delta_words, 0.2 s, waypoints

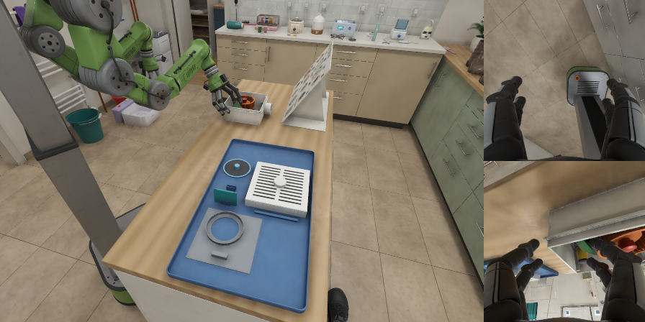R -40 512 984, 49 83 -28, 55 -5 83, 77, tips 18 -46 147, 18 46 146, -18 45 147, -18 -45 147. L -443 525 1218, 0 100 0, 65 0 -76, 126, tips 18 74 147, 18 -74 147, -18 -74 147, -18 74 147. Base. Camera 581, 1 64 77, 100 -1 0

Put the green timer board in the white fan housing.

R right 3 up 5 near 1 tipnear 2 ccw 1 tipleft 3 close 1t500500500i500499501m500500500r500500500 L right 0 tipaway 0 B500500500
